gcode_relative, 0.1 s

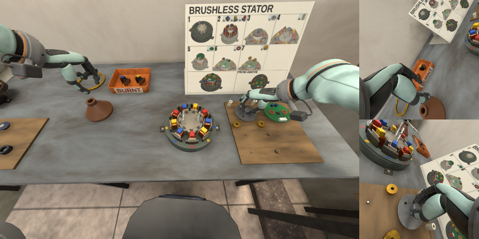R 496 -221 877, 0 0 -100, 65 76 0, 12, tips 12 27 104, 20 50 105, 5 52 105. L 466 272 1002, 0 0 -100, -96 26 0, 16, tips 13 -19 104, 13 -59 105, 6 -36 62. Base. Head 3 41. Camera 214 5 1231, 54 4 -84, 6 -100 -2

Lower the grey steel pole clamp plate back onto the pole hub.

T1 G91 G1 X0.1 Y-0.2 Z0.5 A0.0 B0.0 C0.0 S0.1
T2 G91 G1 X0.2 Y0.2 Z-0.5 A0.0 B0.0 C0.0 S16.2
